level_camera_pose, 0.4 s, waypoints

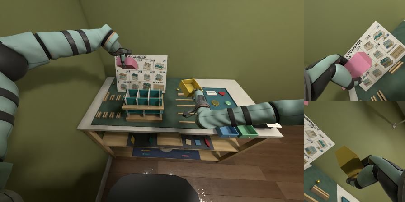R 241 413 430, 7 66 75, 13 -75 64, 5, tips 13 28 104, 18 49 104, 4 44 103. L -157 291 555, 0 100 9, -4 9 -100, 10, tips 13 -27 103, 18 -49 104, 4 -50 103. Base. Camera 1414, 0 73 68, 100 0 0
R560603357507566575513425564005t500500500i500500500m500500500 L461573389500600509496509400010t500500500i500500500m500500500 B500500500

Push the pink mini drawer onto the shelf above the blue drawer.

R560603358507565575513425564000t501512497i500497499m500497499 L463573392500600509496509400000t501491497i500503499m500502500 B486508500
